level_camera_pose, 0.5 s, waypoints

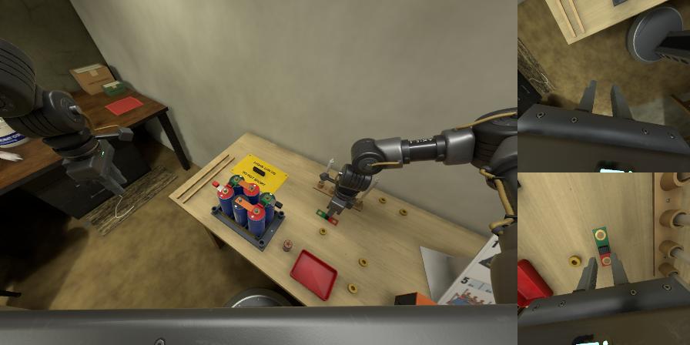R 288 615 327, -1 100 0, 61 1 79, 24. L -373 374 274, 0 100 0, 36 0 -93, 27. Base. Camera 677, 0 76 65, 100 0 0
R572654332499600500561501579024 L407593318500600500536500407027 B500500500

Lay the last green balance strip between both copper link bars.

R572666332500600500561500579034
